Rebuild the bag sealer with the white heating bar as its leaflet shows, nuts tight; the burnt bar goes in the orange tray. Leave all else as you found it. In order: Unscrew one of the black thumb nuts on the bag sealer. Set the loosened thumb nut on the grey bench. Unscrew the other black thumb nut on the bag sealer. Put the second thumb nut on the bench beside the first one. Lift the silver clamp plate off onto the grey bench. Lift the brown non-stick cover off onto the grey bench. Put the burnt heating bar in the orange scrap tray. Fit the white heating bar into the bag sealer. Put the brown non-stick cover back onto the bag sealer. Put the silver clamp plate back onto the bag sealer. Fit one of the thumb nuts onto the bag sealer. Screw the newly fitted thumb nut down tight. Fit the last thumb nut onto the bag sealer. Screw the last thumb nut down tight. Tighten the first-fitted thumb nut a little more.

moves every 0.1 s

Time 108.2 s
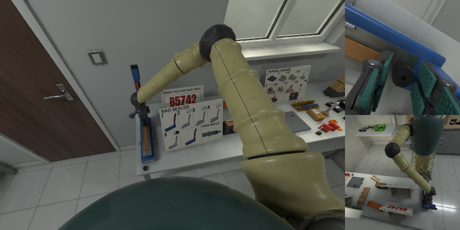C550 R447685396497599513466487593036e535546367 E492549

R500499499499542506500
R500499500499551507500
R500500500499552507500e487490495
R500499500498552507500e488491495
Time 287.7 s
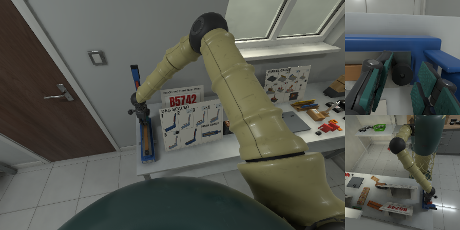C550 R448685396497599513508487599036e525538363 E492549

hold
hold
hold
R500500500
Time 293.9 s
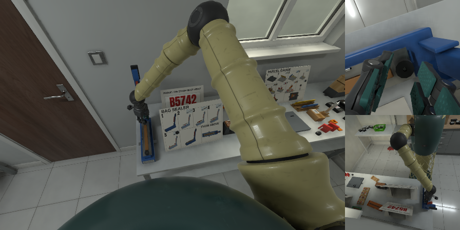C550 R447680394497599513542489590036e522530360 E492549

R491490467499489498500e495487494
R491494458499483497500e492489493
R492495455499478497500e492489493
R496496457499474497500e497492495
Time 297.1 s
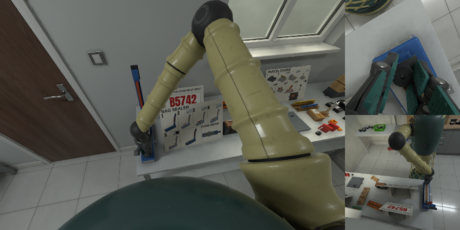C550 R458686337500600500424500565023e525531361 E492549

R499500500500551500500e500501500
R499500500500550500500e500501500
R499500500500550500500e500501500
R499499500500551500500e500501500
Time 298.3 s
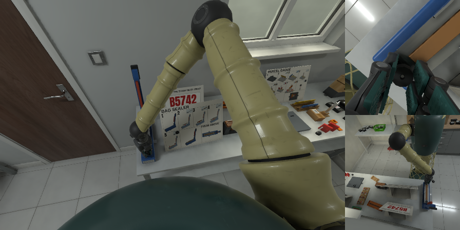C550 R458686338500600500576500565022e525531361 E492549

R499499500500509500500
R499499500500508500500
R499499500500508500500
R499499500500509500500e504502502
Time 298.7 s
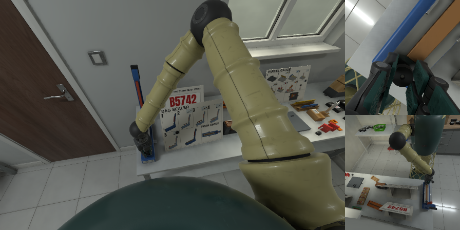C550 R458686338500600500584500554022e525530361 E492549

R499499500500509500500e505502502
R499499500500508501500e502500500
R499499500500508501500
R499499500500509500500
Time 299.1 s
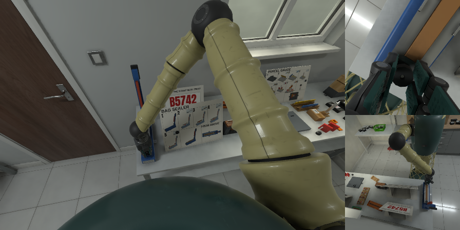C550 R458685338500600500590500544022e525531361 E492549

R499499500500509500500
R500500500500498500500
R500500500500495500500
hold
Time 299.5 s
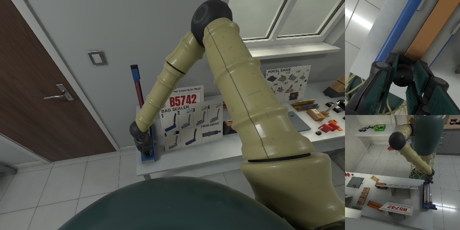C550 R459685338500600500590500543022e525530361 E492549

hold
hold
R500500500500499500515
R500500500500499500513
hold
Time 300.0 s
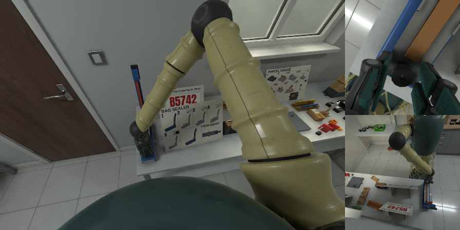C550 R459685338500600500590500543035e525530361 E492549

hold
R500499500
R500492500
R500485500e507490498
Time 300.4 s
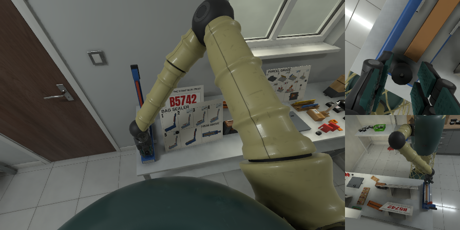C550 R459683338500600500590500543036e526529360 E492549

R499478501500501500500e511485496
R499472503500503500509e514481495
R499464507500508500500e519476493
R498458511500512500512e522474492
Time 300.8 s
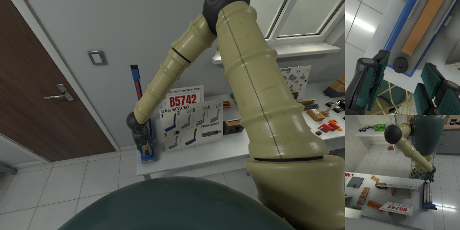C550 R458669340500600500593500536048e532521358 E492549

R498459512500513500500e523476491
R499464512500512500500e520479492
R499473510499509500500
R498482507499506500500
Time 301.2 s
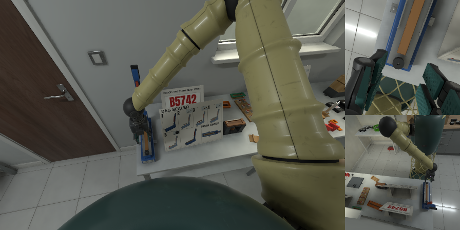C549 R457655345500600500598500521050e540512355 E492549

R499492504
hold
hold
hold
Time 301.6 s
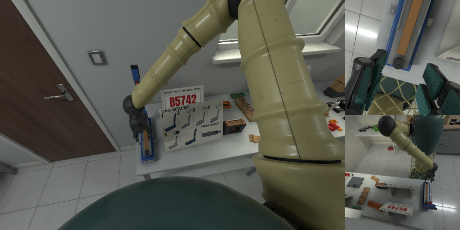C550 R457654345500600500598500519050e541511354 E492549

hold
hold
hold
hold
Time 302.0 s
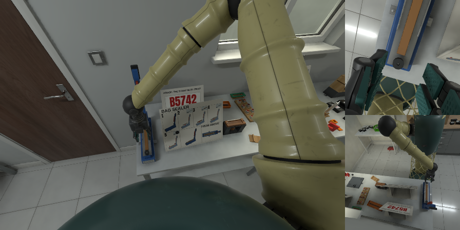C550 R457654345500600500598500519050e541511354 E492549

hold
hold
hold
hold
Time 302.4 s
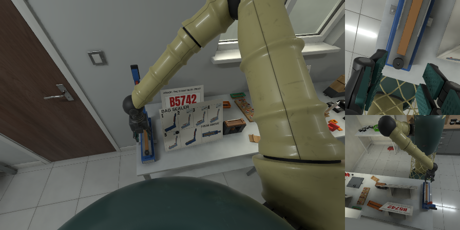C550 R457654345500600500598500519050e541511354 E492549

done
